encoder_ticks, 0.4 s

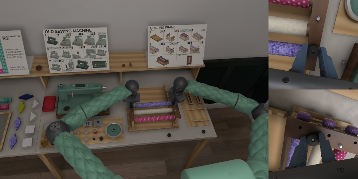R joints 80 38 -84 103 -98 91 124, 776 -117 142, 0 1 -100, -87 -49 0, 23. L joints 84 45 -89 104 -95 87 -126, 778 186 140, 0 -1 -100, 10 100 -1, 23. Torso joints 631. Base. Camera -58 310 1391, 61 -10 -78, -11 -99 4
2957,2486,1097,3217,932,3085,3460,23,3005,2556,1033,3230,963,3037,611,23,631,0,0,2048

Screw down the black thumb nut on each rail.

2938,2482,1122,3215,918,3104,3909,15,3005,2557,1033,3230,964,3037,609,15,631,0,0,2048
